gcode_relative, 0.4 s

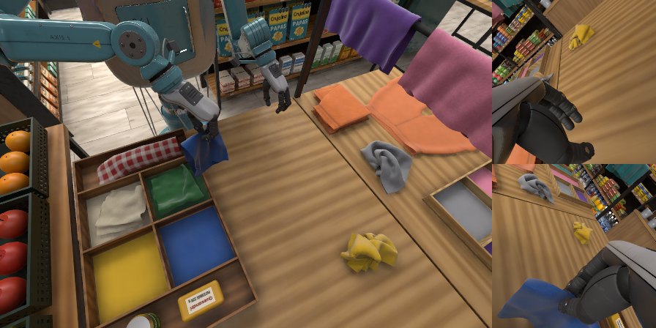R 541 5 965, 0 0 -100, 78 63 0, 0, tips 14 35 124, 19 48 125, 4 47 124. L 421 274 854, 8 3 -100, -94 -34 -8, 30, tips 15 -24 124, 21 -70 125, 4 -69 125. Base. Camera 888 -68 1379, -47 25 -85, 42 91 4

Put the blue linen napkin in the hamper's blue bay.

T1 G91 G1 X31.3 Y-32.1 Z0.7 A0.1 B-0.4 C-11.1 S0.0
T2 G91 G1 X0.0 Y0.0 Z0.0 A0.0 B0.0 C0.0 S31.0
